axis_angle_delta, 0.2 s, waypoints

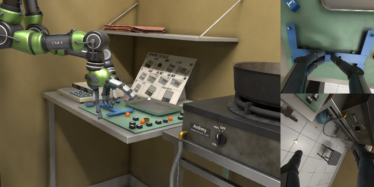R 336 -399 147, 48 -34 -81, 66 -47 58, 126, tips 0 -75 146, 12 74 147, -12 74 147. L 457 20 39, -1 5 -100, 26 -96 -6, 13, tips 0 17 145, 12 -14 147, -12 -14 147. Base. Camera -22 -1377 423, 41 89 -21, 91 -41 5

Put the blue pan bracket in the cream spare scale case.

right position: 0.0 0.0 0.0; rotation: -0.96 -0.29 -0.01 0.1; thumb: 0.0 0.0 0.0; index: 0.0 0.0 0.0; middle: 0.0 0.0 0.0
left position: 0.0 0.0 -0.1; rotation: 0.78 0.63 -0.02 0.1; gripper: 0.0; thumb: 0.0 -1.0 -0.3; index: 0.0 0.7 -0.3; middle: 0.0 0.5 -0.2
base: 0.0 0.0 0.0
